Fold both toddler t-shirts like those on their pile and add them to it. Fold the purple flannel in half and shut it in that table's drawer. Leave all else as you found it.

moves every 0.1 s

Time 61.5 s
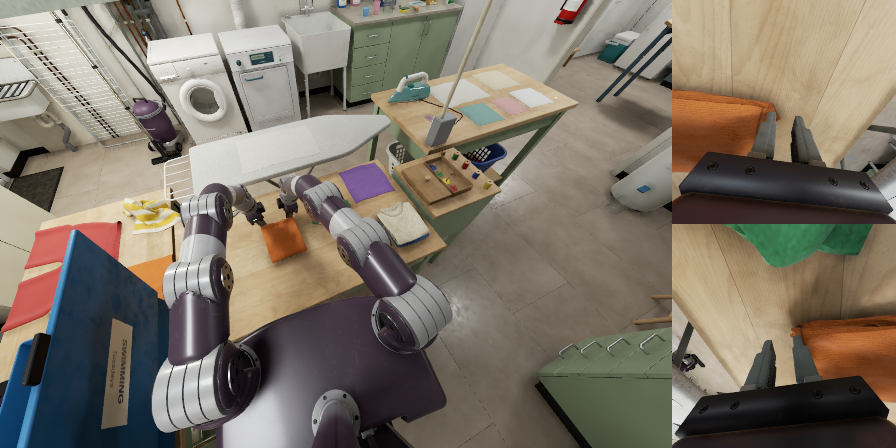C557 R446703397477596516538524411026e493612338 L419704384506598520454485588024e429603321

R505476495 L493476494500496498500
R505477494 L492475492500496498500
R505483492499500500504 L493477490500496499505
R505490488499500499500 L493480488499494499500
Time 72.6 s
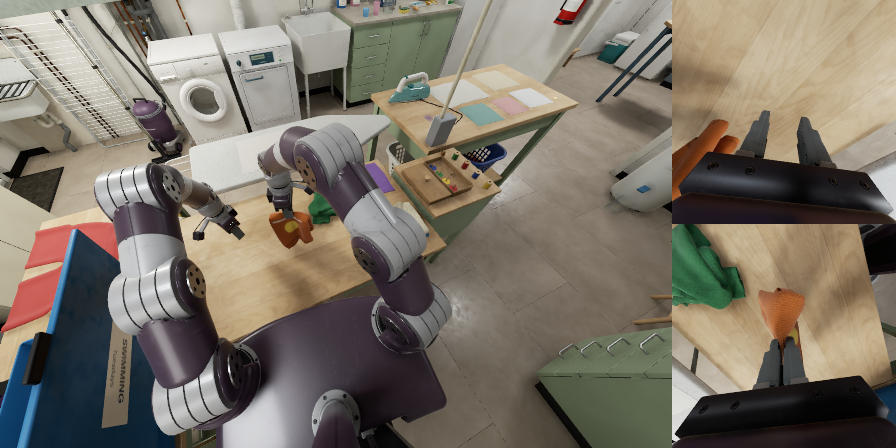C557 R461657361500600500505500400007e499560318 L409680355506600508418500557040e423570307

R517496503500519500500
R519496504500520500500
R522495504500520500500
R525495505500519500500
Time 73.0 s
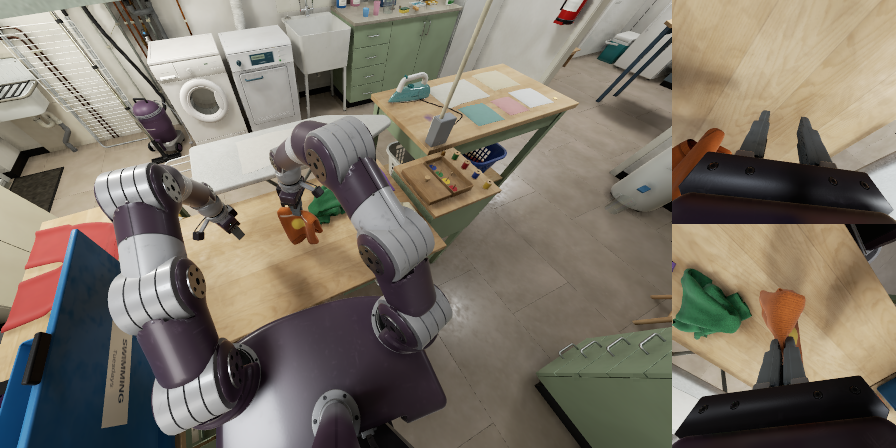C557 R469656363500600500477500403007e503558318 L409680355506600508418500557040e423570307

R528495506500519500500
R529494506500519500500
R531494506500519499500
R532495507500519499500
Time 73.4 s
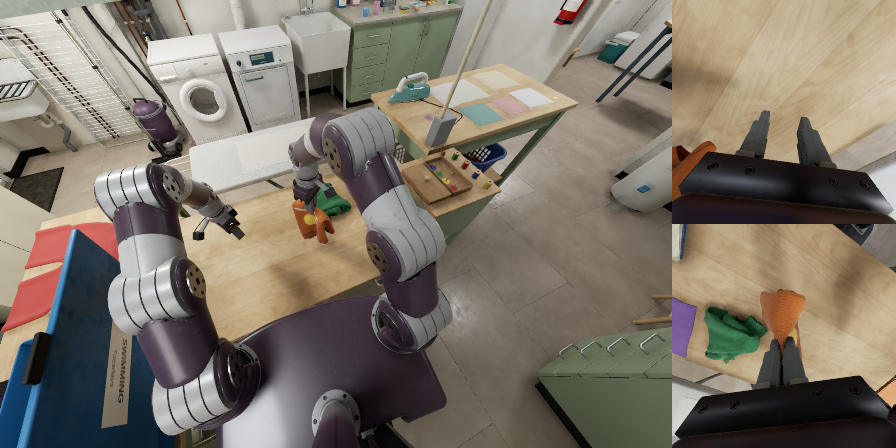C557 R481654366500600500451500413007e509555319 L409680355506600508418500557040e423570307

R532495508500519500500
R533495508500519500500
R533495508500519499500
R533495508500519499500
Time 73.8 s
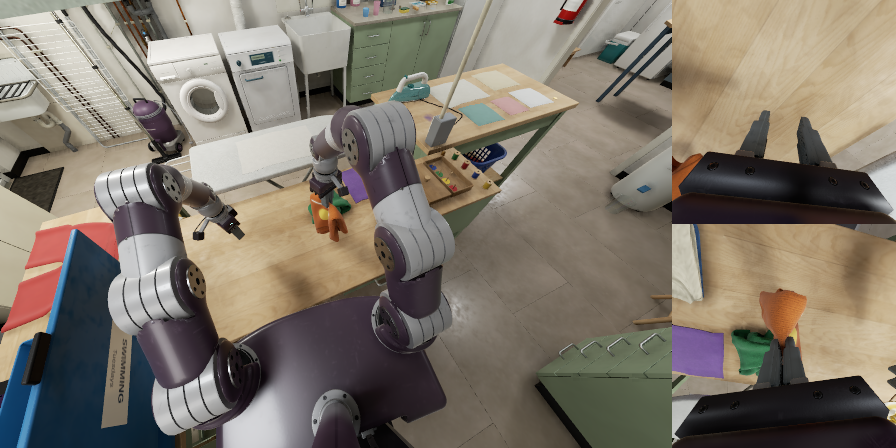C557 R494652370500600500429500429007e516552320 L409680355506600508418500557040e423570307

R533496507500519499500
R532497507500519500500
R531498507500519500500
R529499507500519500500
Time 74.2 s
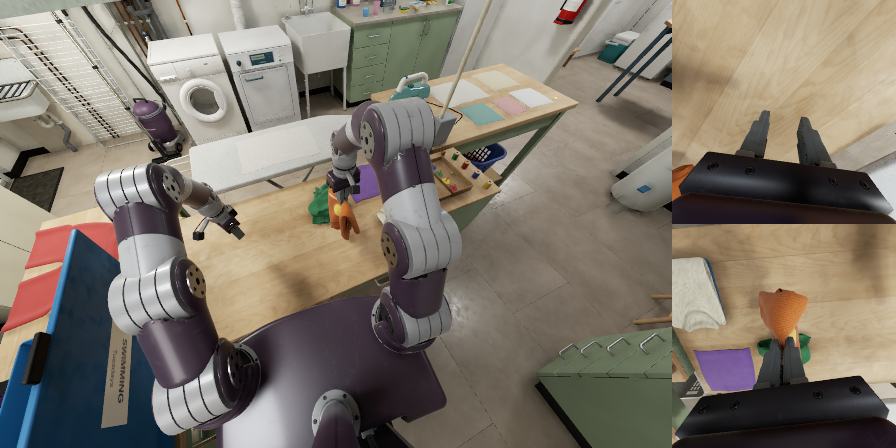C557 R507652374499600500412499452007e523551321 L409679355506600508418500557040e423570307

R529499507501519500500
R529498507502518501500
R530498507502517502500
R532498508502517503500
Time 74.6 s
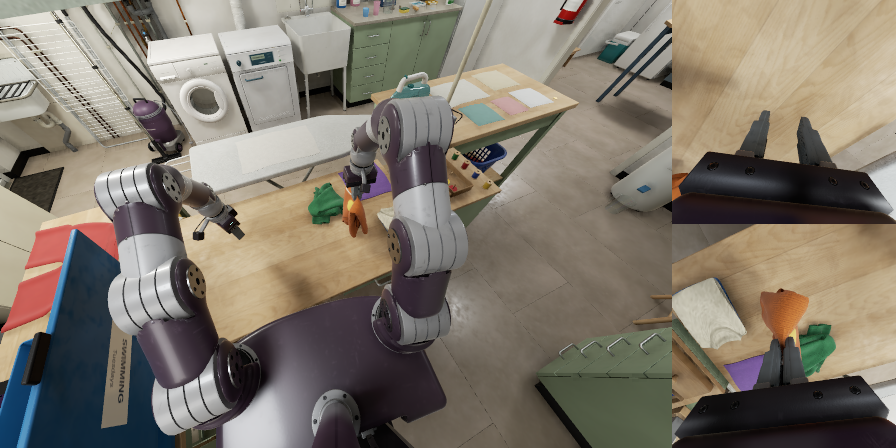C557 R519651377497600502403497476007e529551322 L409679355506600508418500557040e423570307

R532499509502517502500
R533499509502517502500
R533499509502517502500
R534499509502517502500
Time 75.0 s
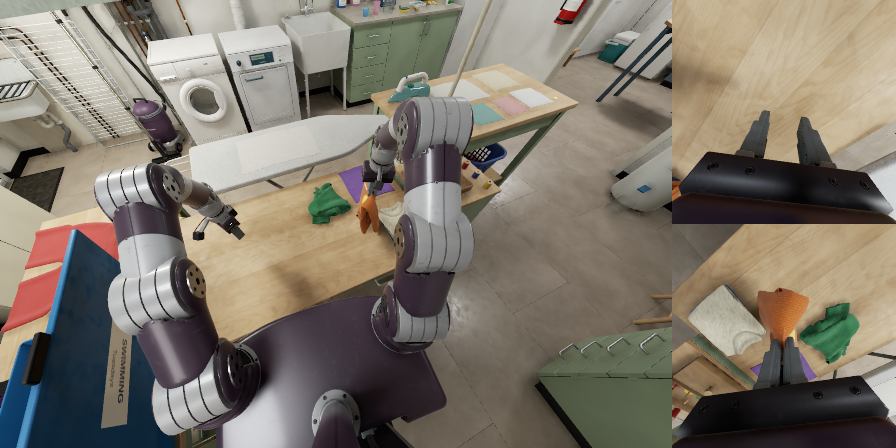C557 R533651382494600505400494500007e537551323 L409680355506600508418500557040e423570307

R534499509502517502500
R534500509503518503500
R533499508503517503500
R531499508502517502500
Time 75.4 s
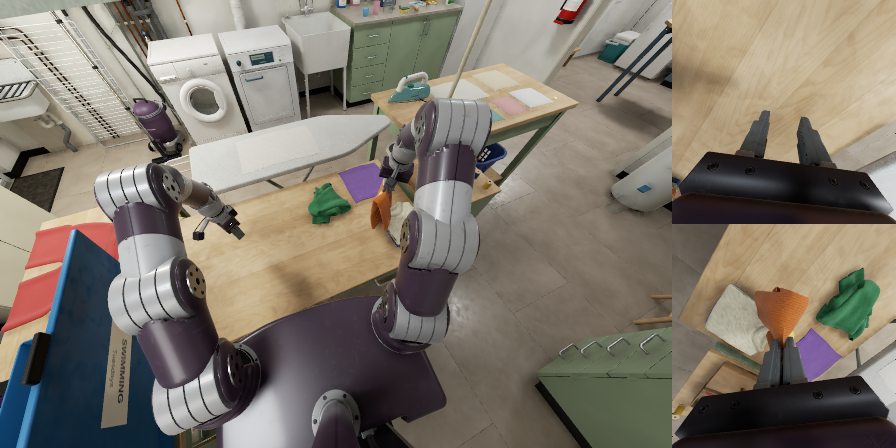C557 R547651386491599510404489525007e544553324 L409679355505600508418500557040e423570307

R529498507502517502500
R527499506502517502500
R525499506502517502500
R522499506502517502500
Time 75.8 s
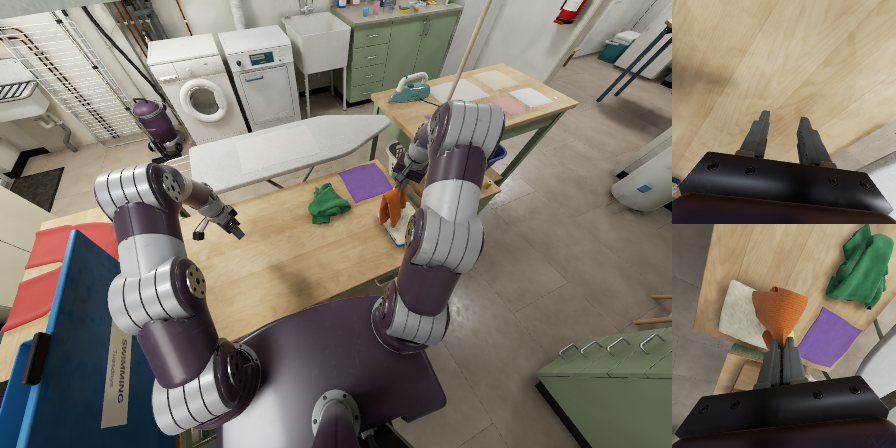C557 R558652389491598515413485547007e550554325 L409679355505600508418500557040e423570307

R518499504502518503500
R516499503503517503500
R513499501505514505500
R512500500507512507500
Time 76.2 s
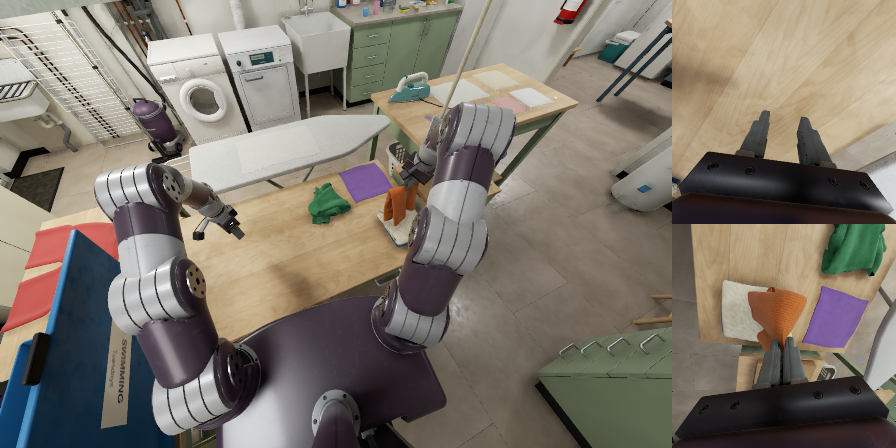C557 R564652391488597522427476565007e554555325 L409679355505600508418500557040e423570307

R511502499508511508500
R511503498508511509500
R510503497508511509500
R510503497508511509500
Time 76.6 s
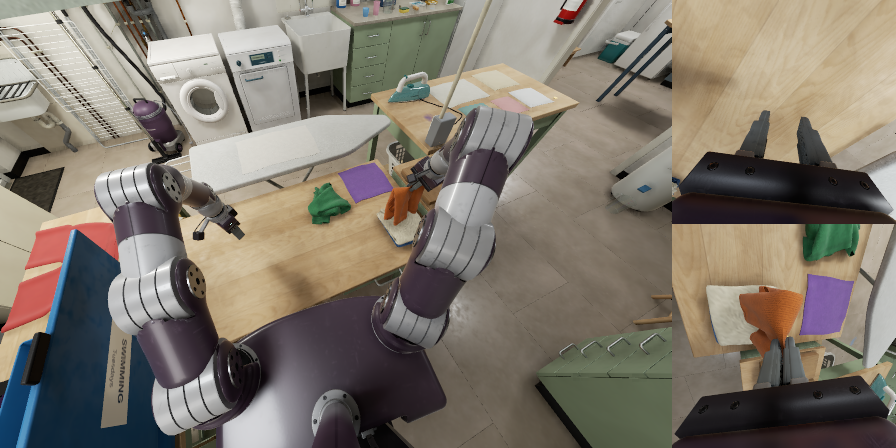C557 R569653391481592535443461572007e559555322 L409679355505600508418500557040e423570307

R508504496508511509500
R507503496508511509500e510501495
R505502496508511508500e509502495
R504501497508511508500e507502495
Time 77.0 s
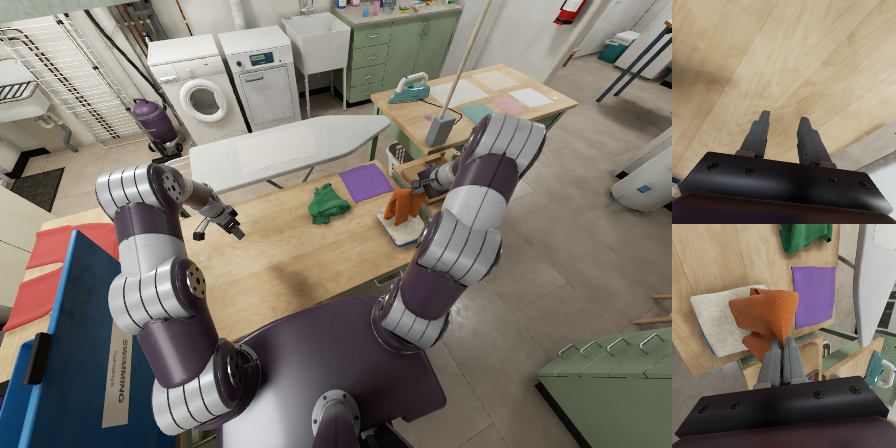C557 R572656390476584548460446574007e563556320 L409680355505600508418500557040e422570307

R501500498505507505500
hold
R499499499
hold
hold
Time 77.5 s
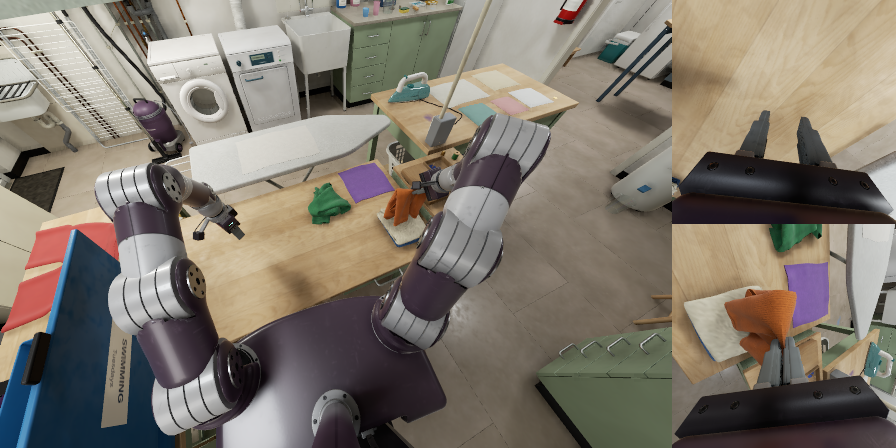C557 R572656390476582551465443574007e564556319 L409680355505600508418500557040e423570307

hold
hold
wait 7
R498499503
R495499508
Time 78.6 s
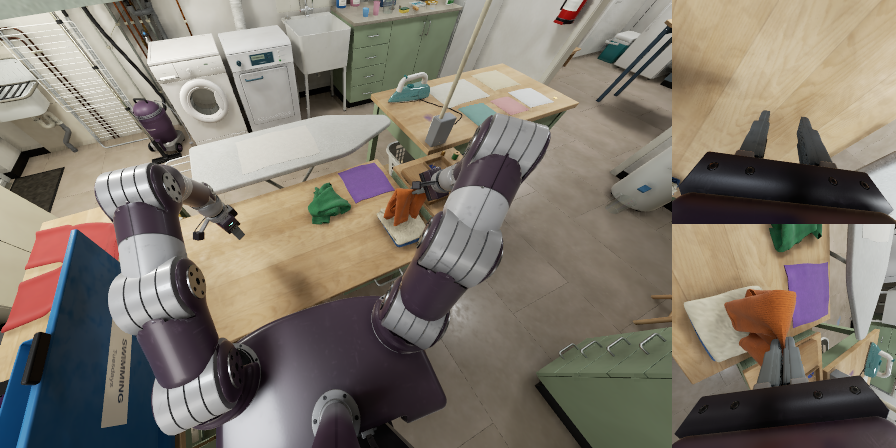C557 R572656390476582551465443574007e564557319 L409679355505600508418500557040e423570307

R492500515
R490501520
R489503524
R489503525
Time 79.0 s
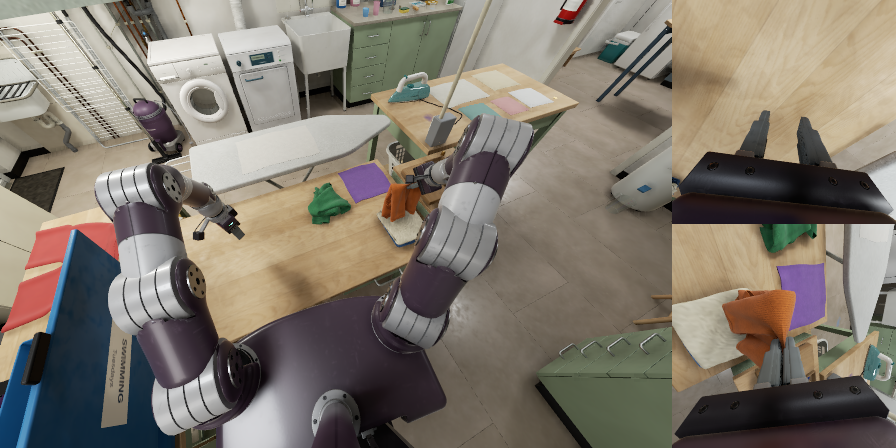C557 R568657399476582551465443575007e562559324 L409680355505600508418500557040e423570307

R489502524
R490502520
R492504516
R493505514
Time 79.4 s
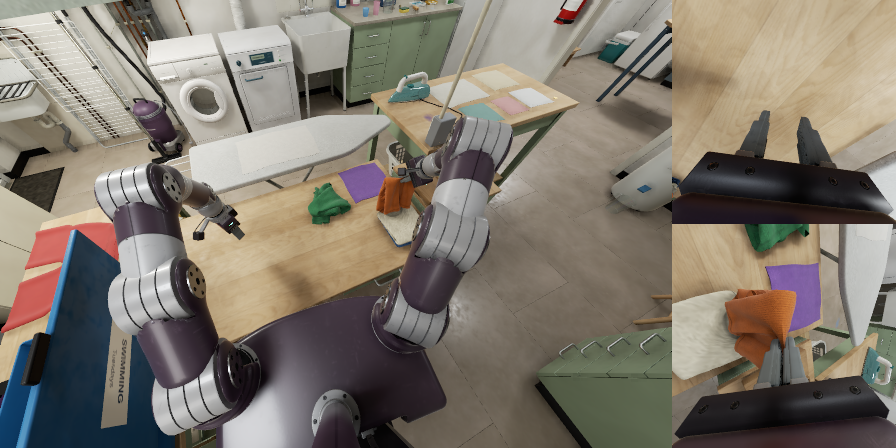C557 R564659408476582551465443575007e560564330 L409680355505600508418500557040e423570307

R494507512
R495508510
R496508507
R497506504
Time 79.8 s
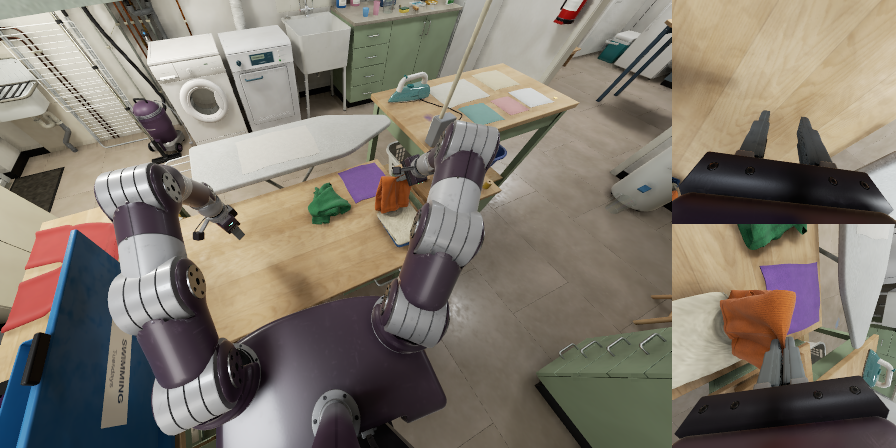C557 R562662412476582551465443574007e559568334 L409680355505600508418500557040e423570306

R499504498502500501500
R502502494
R505501488502501501500
R506501484
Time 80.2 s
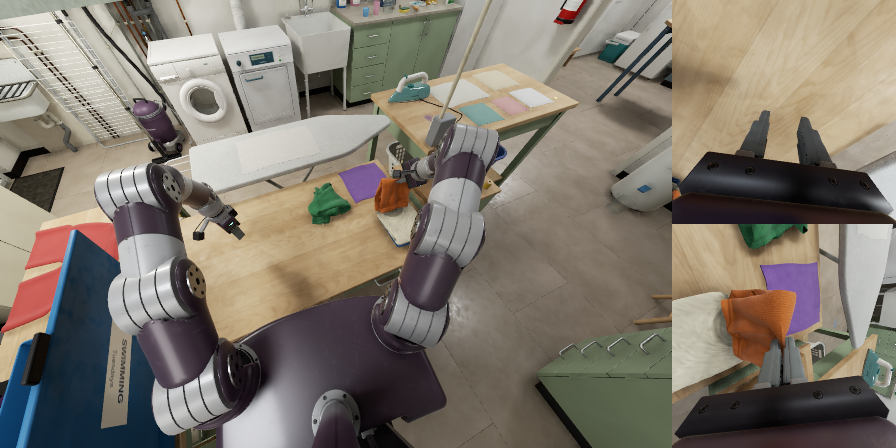C557 R562664411475581553466441573007e560569333 L409680355505600508418500557040e423570307

R507500482502500500500
R507501481502500501500
R507503481502500501500
R508504480502500501500
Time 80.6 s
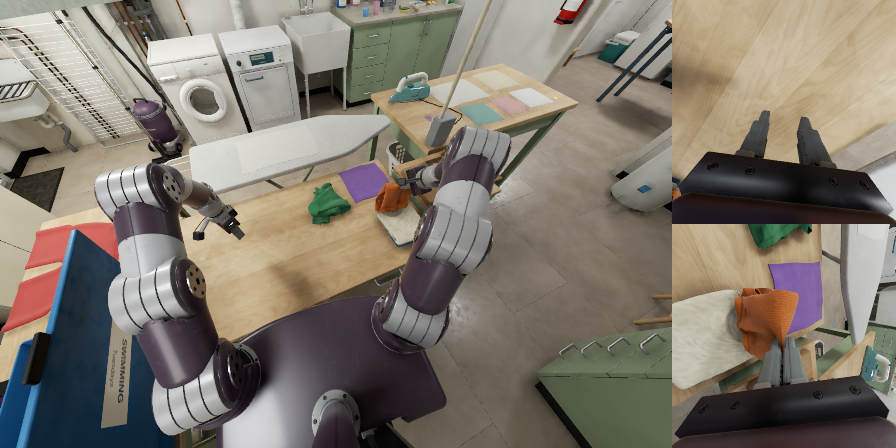C557 R566665404474579555467439572007e563567329 L409680355505600508418500557040e423570307

R509504479503500501500
R509504478503500501500
R509505478503500502500
R508506479503500502500
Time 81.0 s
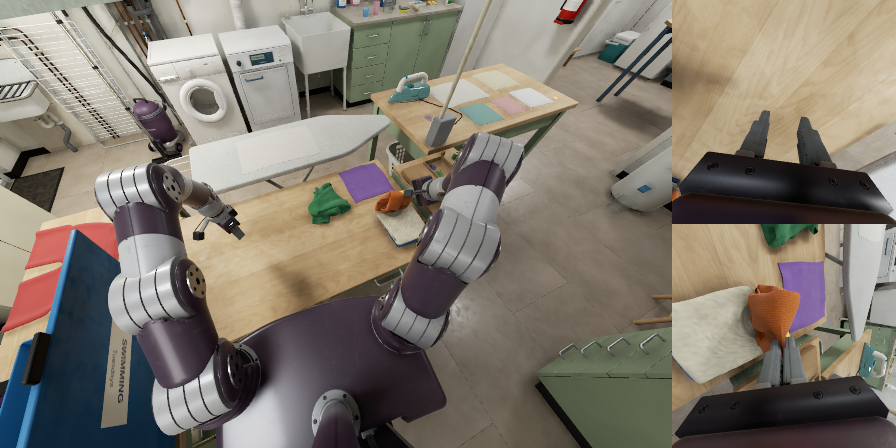C557 R570667395473576559468435569007e566568324 L409680355505600508418500557040e423570307

R508508479503500501500
R507509479502500501500
R507511479502500501500
R508513480503500501500
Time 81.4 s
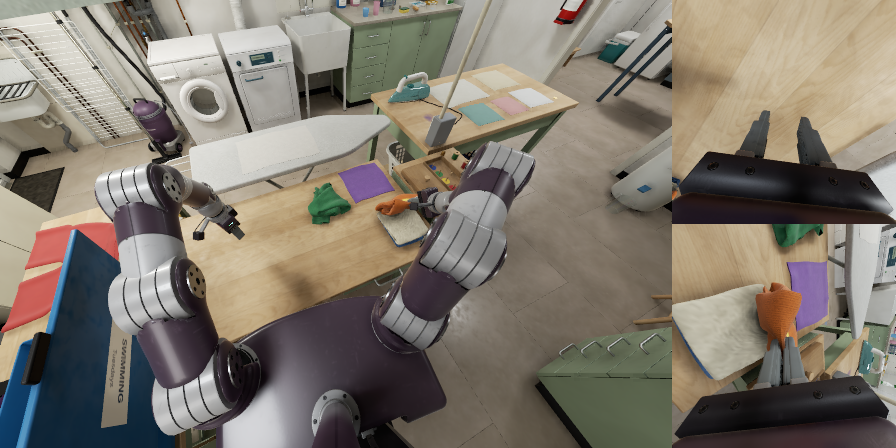C557 R573672387471574561469432567007e570570321 L409680355505600508418500557040e423570307

R508513481503500501495
R507512483502500501500
R505508487502500501500
R503506491503500501500
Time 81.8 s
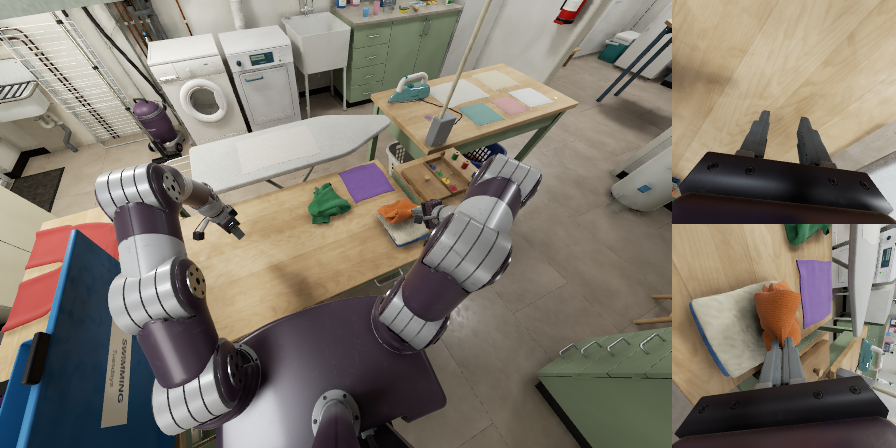C557 R576677381470571564470429564005e574574318 L408679355505600508418500557040e422570307

R501503495502500501500
hold
hold
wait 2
R498498499
